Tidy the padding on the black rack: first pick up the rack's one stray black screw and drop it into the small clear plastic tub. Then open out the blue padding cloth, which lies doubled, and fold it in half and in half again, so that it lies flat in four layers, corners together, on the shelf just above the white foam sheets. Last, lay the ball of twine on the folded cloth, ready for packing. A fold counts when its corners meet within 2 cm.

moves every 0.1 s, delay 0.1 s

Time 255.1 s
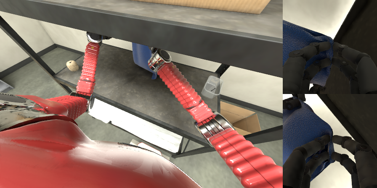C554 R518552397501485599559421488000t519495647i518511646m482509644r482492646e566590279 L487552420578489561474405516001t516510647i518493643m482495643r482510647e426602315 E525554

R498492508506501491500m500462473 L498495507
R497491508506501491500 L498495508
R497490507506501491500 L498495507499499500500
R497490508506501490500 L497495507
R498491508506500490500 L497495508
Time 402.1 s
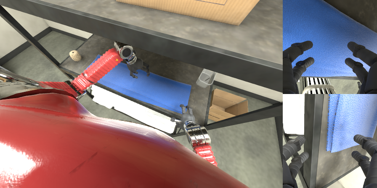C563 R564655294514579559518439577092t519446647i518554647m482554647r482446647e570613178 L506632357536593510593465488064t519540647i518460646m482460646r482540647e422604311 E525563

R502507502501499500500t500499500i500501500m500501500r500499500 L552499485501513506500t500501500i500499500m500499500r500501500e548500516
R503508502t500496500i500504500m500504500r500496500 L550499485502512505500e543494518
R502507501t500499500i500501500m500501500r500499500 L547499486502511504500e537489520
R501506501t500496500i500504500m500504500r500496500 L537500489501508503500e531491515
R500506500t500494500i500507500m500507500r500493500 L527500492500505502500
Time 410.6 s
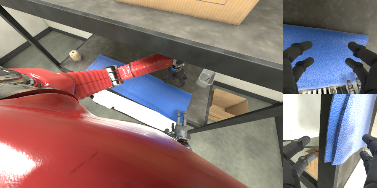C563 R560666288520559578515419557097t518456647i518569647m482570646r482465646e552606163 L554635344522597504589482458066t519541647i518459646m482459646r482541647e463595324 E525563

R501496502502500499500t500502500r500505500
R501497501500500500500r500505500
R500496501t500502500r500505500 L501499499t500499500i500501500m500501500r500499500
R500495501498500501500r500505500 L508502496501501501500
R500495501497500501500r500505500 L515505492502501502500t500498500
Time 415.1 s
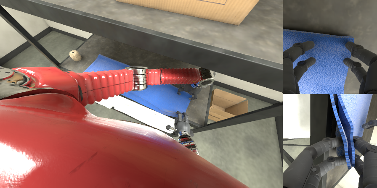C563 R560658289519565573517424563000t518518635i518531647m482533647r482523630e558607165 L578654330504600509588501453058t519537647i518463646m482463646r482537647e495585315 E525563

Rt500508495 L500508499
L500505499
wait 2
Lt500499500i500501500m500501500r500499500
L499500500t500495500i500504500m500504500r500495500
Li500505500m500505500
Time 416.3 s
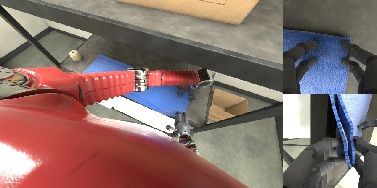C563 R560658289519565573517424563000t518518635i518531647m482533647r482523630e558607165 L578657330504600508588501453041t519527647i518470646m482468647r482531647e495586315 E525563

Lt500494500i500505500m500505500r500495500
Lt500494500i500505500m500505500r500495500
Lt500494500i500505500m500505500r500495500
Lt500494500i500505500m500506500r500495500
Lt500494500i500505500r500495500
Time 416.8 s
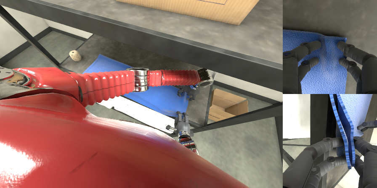C563 R560658289519565573517424563000t518518635i518532647m482533647r482523630e558607165 L578657330504600508588501453026t519519647i518477647m482471647r482525647e495586315 E525563

Lt500494500i500505500m500506500r500495500
Lt500494499i500505500m500506499r500495500
L500501499t500494499i500505500m500506499r500495500
Lt500494499i500506499m500506499r500495500
Lt500495500i500506500r500495500
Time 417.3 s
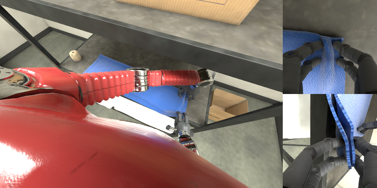C563 R560658289519565573517424563000t518519635i518532647m482533647r482523630e558607165 L578657330504600508588501453014t519511647i518481647m482475647r482519646e496586314 E525563

Lt500495500i500506499m500505500r500495500
Lt500494500i500506500m500505500
Lt500493499i500508499m500505500r500495500
Lt500497499i500503499m500506499
Lm500507499r500495500
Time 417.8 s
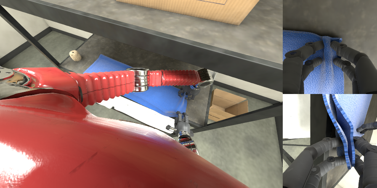C563 R560658289519565573517424563000t518518635i518532647m482533647r482523630e558607165 L578657330504600508588501453008t519507648i518483648m482478647r482514646e496586314 E525563

Lr500495500
Lm500507499r500495500
Lt500498499r500495500
Lm500502499r500494500
Li500503499
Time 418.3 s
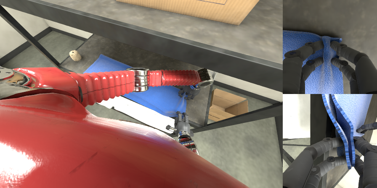C563 R560658289519565573517424563000t518518635i518532647m482533647r482523630e558607165 L578657330504600508588501453009t519508648i518482648m482480647r482509647e496586314 E525563

L499501500r500494499
Lr500493499
Lt500489495i500516494m500515495r500485493
Lt500477487i500533483m500532485r500471481
Lt500469478i500545470m500545472r500460467
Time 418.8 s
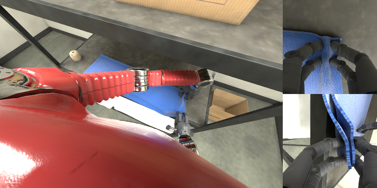C563 R560658289519565573517424563000t518519635i518532647m482533647r482523630e558607165 L578657330504600508588501453005t518506647i518485647m482480647r482504647e495586315 E525563

Lt500470479m500544472r500461468
L500500500m500542473
Li500541473
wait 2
R499495502499498498500 L499496502499500499500
R498491505498495496500 L497491503499500497500
R497488506498494495500 L496488505499500496500
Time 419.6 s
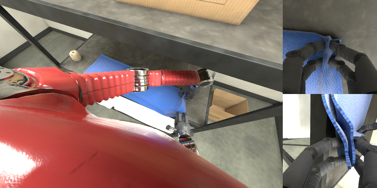C563 R560657290519566573514425564000t518518635i518532647m482533647r482523630e560608166 L578656331505600508588499453002t518504646i518487645m482483646r482503645e493586316 E525563

R496487506498493494500 L495487505499500496500
R497487506498493494500 L496486504499501496500m500541474
R497488506499493494500 L496486504499501496500
R497488506499493494500 L496486505499500496500
R497488506498493494500e516502510 L495486505499500496500
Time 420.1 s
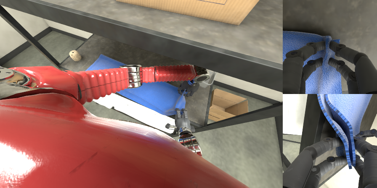C563 R558651293517566573498426567000t519518635i518532647m482533647r482523630e566609170 L575650333512599506588492453002t518505646i518487645m482483646r482503645e486587321 E525563

R496488506498493495500 L495486504499500496500
R496487507498493495500 L496486504499501496500
R496487507498492494500 L495487505499501496500
R494487507498491494500 L494487506499500496500
R492486509499491493500 L491486507499500496500
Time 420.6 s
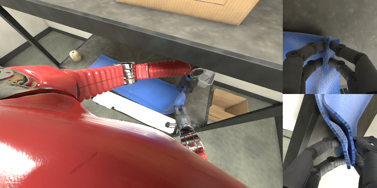C563 R556645297514567573480430568000t519518635i518532647m482533647r482523630e573611177 L573643336520598504586484452001t518505646i518487645m482484645r482503645e479587325 E525563

R490486512499490493500 L488486509499500496500
R486485514498489492500 L484486511500500497500
R483485516498488492500 L482487512500499498500e480503507
R481485517499487492500 L481486514500499497500
R481485518499487492500 L479487514
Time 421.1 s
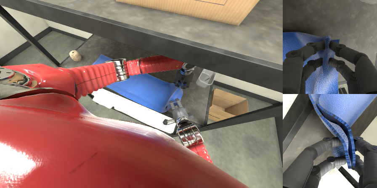C563 R549638304509567573458436564000t520518635i518532647m482533647r482523630e576615189 L566636341526597504586479453001t518505646i518487645m482484645r482503646e468588330 E525563

R481484518499487492500 L479486514500500498500
R481484518499487492500m500465486 L479487514500499498500
R480484518499487491500 L480487514500499497500
R480485517499487491500 L480487513500500497500
R480485517499487492500 L479487513500500498500
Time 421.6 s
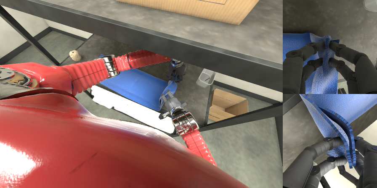C563 R538630314503568573434446552000t520519635i518532647m482532647r482524629e577618207 L555629349530595504585475454001t518505646i518487645m482484645r482503646e456586334 E525563

R481485517499487492500 L479487514500499498500
R480487518499487493500 L479490514500499498500
R478490519499487493500 L478492515
R477494519499487493500r500510494 L477496515500499499500e480499500
R475497519499486493500 L476499515500499500500e480500499
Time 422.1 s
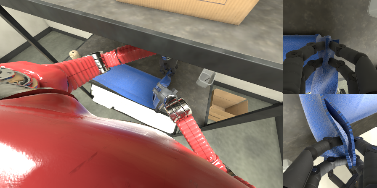C563 R527624324495569572417457535000t520518635i518532647m482532647r482524629e576618225 L544624357533594505585472455001t518505646i518487645m482484645r482503646e445585336 E525563

R474502519498486493500 L474504515500499501500
R473505520498486494500 L473507515500499502500
R471509521498486494500 L473511516500499502500
R470512521498485495500 L472514516501499503500
R469514521497485495500 L471516516501499503500
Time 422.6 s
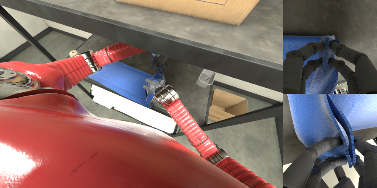C563 R512628335486573567406469514000t520519635i518532647m482532647r482524629e572615241 L530629366531595505586475456001t518505646i518487645m482484645r482503646e434584335 E525563

R469514520497486495500 L472516516501499503500
R470515520498486495500 L472516516500499504500
R471516519499486495500 L473516515500499504500
R473517517499488496500 L475516513501499504500
R475517515500489496500 L477516512501499504500
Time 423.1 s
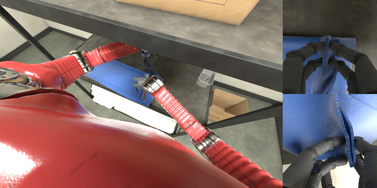C563 R496637346477577560403479490000t520519635i518532647m482532647r482525629e565610255 L515638375524597507588481457001t518505646i518487645m482484645r482503646e426583334 E525563

R478517513501490496500 L480514510500499503500
R480517510501491496500 L482514508500499503500
R482518509501492497500 L483514508500499503500
R483517509502492497500 L484513507500499503500
R484516508502493497500i500466486 L485512506500499503500
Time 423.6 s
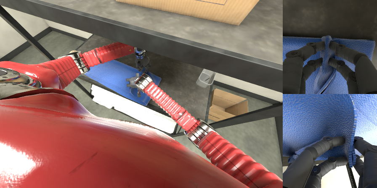C563 R485647353473578557404486474000t520519635i518532647m482532647r482525628e559606262 L504647380518598507590486459001t518505646i518487645m482484645r482503646e423583333 E525563

R485514506501494497500e490493511 L487511506500500503500
R490508504501496498500e495494509 L491507504
Re499496505 L497502501500500501500
hold
R500499499
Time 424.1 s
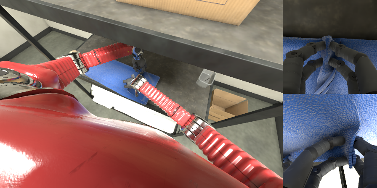C563 R480653355472578556406490467000t520519635i518532647m482532647r482525628e556604266 L500652382515599507590489459001t518505646i518487645m482484645r482503646e423583333 E525563

hold
hold
hold
hold
R500500499 L499500499
R499503500 L499503500
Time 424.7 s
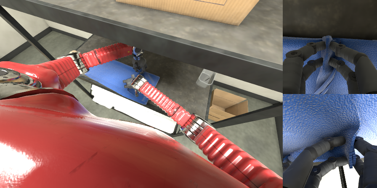C563 R480653356472578556406489467000t520520634i518532647m482532647r482525628e556604266 L500652382515599507590489459001t518505646i518487645m482484645r482503646e423583333 E525563

R499507500 L499504500
R499507500 L500503499
R500505500 L500502499
R500503500
R500501500
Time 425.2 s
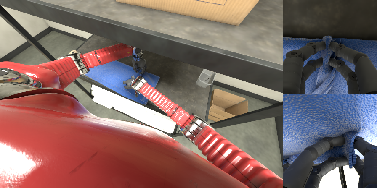C563 R480656356471578556406489467000t520519634i518532647m482532647r482525628e555604266 L500653382515599507590489459001t518505646i518487645m482484645r482503645e423584333 E525563

Rt498506496
R502500499 L502500498
R509501497 L509500495
R516503494500501499500 L516500492
R522504492500502499500 L521499490
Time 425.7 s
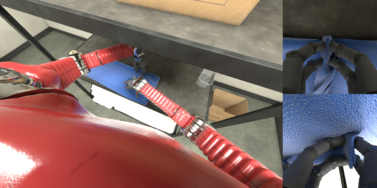C563 R483656355472578556406489468000t520519634i518532647m482532647r482525628e558605264 L503653381515599507590489459001t518505646i518487645m482484645r482503645e426585333 E525563

R525506491501502499500 L525499488
R527507491501502498500 L527499487
R530508491501502498500 L529499487
R532510490500502498500 L530498487500500501500
R533512489500502498500 L530498487
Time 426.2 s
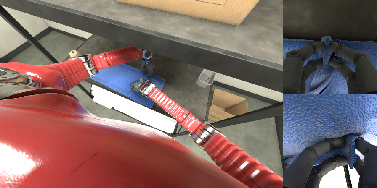C563 R495657351473576559405489471000t519520633i518533647m482533647r482525628e569608258 L517653374514599507590490459001t518505646i518487645m482484645r482503646e436587334 E525563

R534513489500502497500 L529498487
R534515489500502496500t499504498 L528499488
R533516489500502496500 L527499489
R532517489500502496500 L525498490499501500500
R530518490500502495500 L522498491
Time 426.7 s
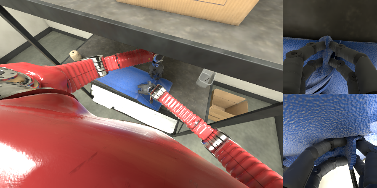C563 R508657347474575561404488474000t519521633i518534646m482533647r482525628e580609251 L532652368514599506590490458001t518505646i518487645m482484645r482503646e448588334 E525563

R526518491 L517499493500500500500
R519518493499501494500t499503499 L509500496
hold
hold
hold
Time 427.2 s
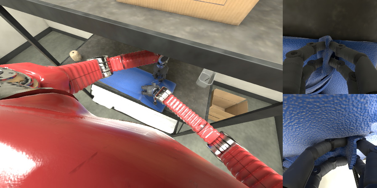C563 R513657345475575562404488475000t519522632i518535646m482533647r482525628e583610248 L536652366514599506590490458001t518505646i518487645m482484645r482503646e452588334 E525563

hold
hold
R509514497 L501504501
R509511497 L501507500
L501506500
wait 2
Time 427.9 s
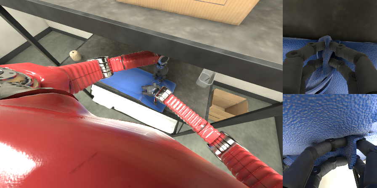C563 R513657345476575561404489476000t519522632i518535646m482533647r482525628e583609248 L536654366514599506590490458001t518505646i518487645m482484645r482503646e452588333 E525563

hold
hold
R507506498
R507502498
R505502498
R504502499
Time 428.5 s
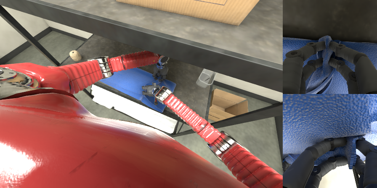C563 R514656344477576561403491476000t519521633i518533646m482533647r482525628e583609248 L536654366514599506590490458001t518505646i518487645m482484645r482503645e452588333 E525563

hold
hold
R509503496501501498500 L506501497
R516503493501502497500 L512501494500500499500
R521502491500503497500 L516501492
R523502489500503497500t499504498 L518501492500500499500
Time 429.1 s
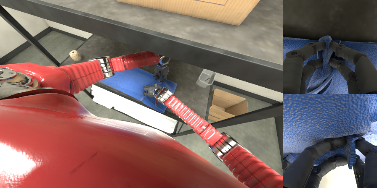C563 R517656342480576562403493477000t519521633i518533646m482533647r482525628e586609245 L539654365514599506590489458001t518505646i518487645m482484645r482503646e455588333 E525563

R523502488500503497500 L519501491500500499500
R525502487500503496500 L522501490
R527502486500504496500 L523501489501500498500
R528502486501504497500 L524501488
R529502485501504497500 L524501488
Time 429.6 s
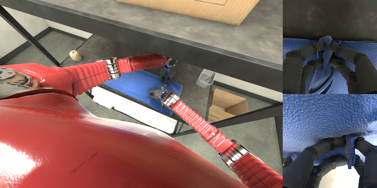C563 R529656336486576563401496483000t519520633i518533646m482533647r482525629e593609237 L550654360516598506590488457001t518505646i518487645m482484645r482503646e464588331 E525563

R530502485500505496500 L526501488500500498500
R530502485500505496500 L526501488
R529502485500504496500 L524501488e521502490
R530501485500504496500 L525501488500499499500
R529501486500504496500 L524501488500499498500
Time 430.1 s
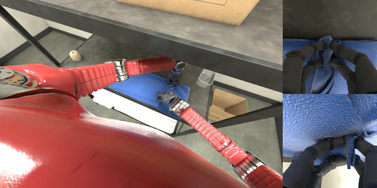C563 R544655329494576565400501491000t519520634i518533646m482533647r482525629e602607228 L563654354518598506589486457001t518505646i518487645m482484645r482503646e475588327 E525563

R527502486501504497500 L523501490
R526502486501504497500 L522501490501500498500
R525501487500504497500 L521501490
R524501488500504497500 L520501491500500499500
R520502490500503497500 L517501493500500499500
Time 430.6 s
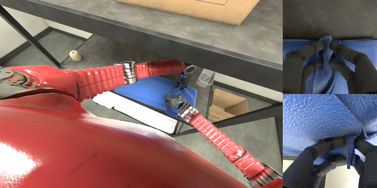C563 R556655322501575566400504498000t519520634i518533646m482533647r482525629e608604219 L575654349520598507589484458001t518505646i518487645m482484645r482503646e485586323 E525563

R517501492500502497500 L514501493
R511501494 L508501495
R506502497500501498500
hold
hold
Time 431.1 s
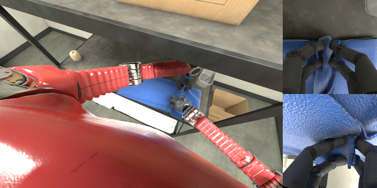C563 R561655320505575566400506500000t519520634i518533646m482533647r482525629e609603217 L579654346521598507589484457001t518505646i518487645m482484645r482503646e488585321 E525563

hold
R500492499500500500500 L498493500500500496500
R496482499501500500500 L494484501500500493500
R493476500502500500500 L491479501500500491500
R490473500t499506496 L490476501500500491500
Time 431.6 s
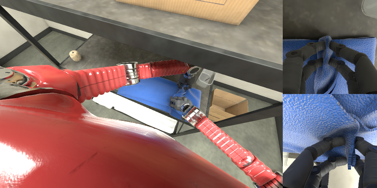C563 R560651319504575566400506500000t519519634i518532647m482533647r482525629e610602217 L578650347527596507588478457001t518505646i518487645m482484645r482503646e480587324 E525563

R489471500502499501500 L489474501500500491500e472508507
R488471501503499502500 L488474502500500492500
R485469503503498502500 L484473504499500492500
R481468504504498502500 L481471506498500492500
R477466505505498503500 L477470507498500492500
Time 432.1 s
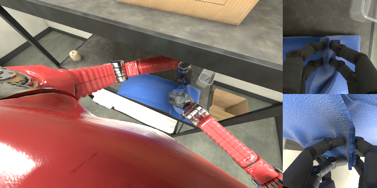C563 R553635320501571570400503498000t519519634i518532647m482533647r482525629e609603221 L571636348542590506583464457001t518505646i518487645m482485645r482504646e464590329 E525563

R475466505505497504500 L475471507498500493500
R474467506504497504500 L473472508498500493500
R471470507504497504500 L471474510498500494500
R467478509503496503500 L469480511498500496500
R465486510503496503500 L467487512498500497500
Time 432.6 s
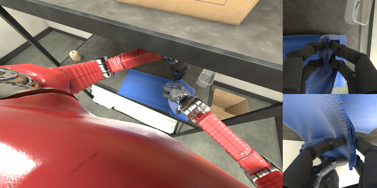C563 R539619324492565575400496493000t519520634i518532647m482533647r482525629e602606231 L558622353553585503578453459001t518505646i518488645m482485645r482504646e447589333 E525563

R465497511501496502500 L467497511498500499500m500539476e470501499
R466506511500496502500 L468505511499499502500
R467513511499496501500 L471510511499499503500
R470517511498496501500 L474513510499499504500
R471519510498496501500 L474516510499499505500
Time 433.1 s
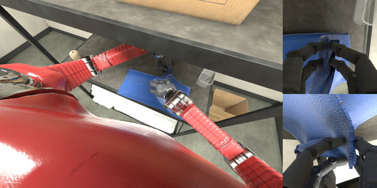C563 R521621330485565574401493486000t519519634i518531647m482533647r482525629e590610240 L541623359552586502579453461001t518505646i518488645m482485645r482504646e433588332 E525563

R472519510498496501500 L474517510500499505500
R471519510497496500500t499506497 L475516510500499504500
R471518510497496500500 L475516509499499504500
R471519510498495501500 L474516509499499505500
R473518510498496501500 L475515509500499505500
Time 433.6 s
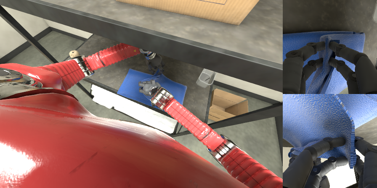C563 R506632336479568570403492479000t519519634i518532647m482533647r482525628e580611246 L527632364544590502583460462001t518505646i518488645m482485645r482504646e425587331 E525563

R476516509498497501500 L478513508500499504500
R479512507498497501500 L482511507500499503500
R488506503 L490506504
R497501500500499500500
hold
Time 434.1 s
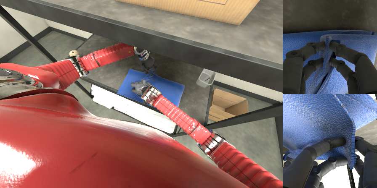C563 R496639340475570567404490475000t519520633i518532647m482532647r482525628e574611250 L518638368539592502586464463001t518505646i518488645m482485645r482504646e422586331 E525563

hold
hold
hold
hold
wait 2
Re503497504
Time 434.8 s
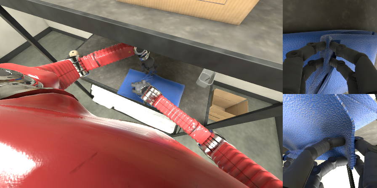C563 R496639340475570567404490475000t519519634i518532647m482532647r482525628e574611250 L518638368539592502586464463001t518505646i518488645m482485645r482504646e422586331 E525563

Re508493509
Re511490513
R498499499e510490513 L499499500
R492502500499499500500e500493511 L492502502499500500500
R484506502499498500500e490498509 L484505504497500499500
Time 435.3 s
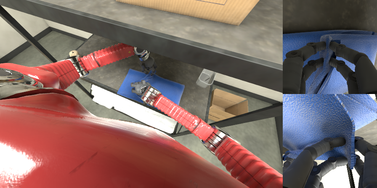C563 R495639340475570567404490475000t519519634i518532647m482532647r482525628e577607256 L518639368539592502586464463001t518505646i518488645m482485645r482504646e421586330 E525563

R479507503499497500500 L480506506497500498500
R477508503499497500500 L479506507497500498500
R479507503499498500500 L480506506497500499500
R480508502499498500500 L481507505497500499500
R481507502499497500500 L483506505497500498500
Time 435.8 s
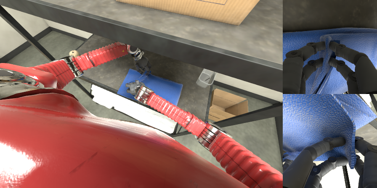C563 R485644342473571565405490471000t519519634i518531647m482532647r482525628e568607259 L508643371541591496585461465001t518505646i518488645m482485645r482504646e414585329 E525563

R483507502 L484506506497500498500
R484507501499498500500 L486506505
R485507500498498500500 L488506504498500499500
R486507500 L488505504497500498500
R487507500499498500500 L489504505497500498500
